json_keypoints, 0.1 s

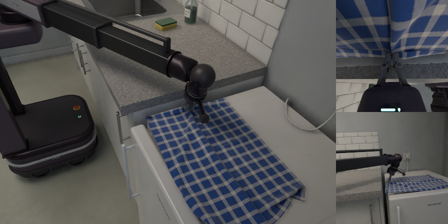R 534 -857 874, 7 39 -92, -99 10 -3, 3. Camera 152 -1450 1473, 34 67 -66, 90 -43 3
{"arm": {"points": [526.2, -903.6, 984.4, 545.8, -858.1, 874.5, 523.0, -855.8, 873.8]}}

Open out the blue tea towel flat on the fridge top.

{"arm": {"points": [530.7, -894.6, 981.9, 547.1, -860.3, 867.4, 521.4, -857.9, 867.3]}}
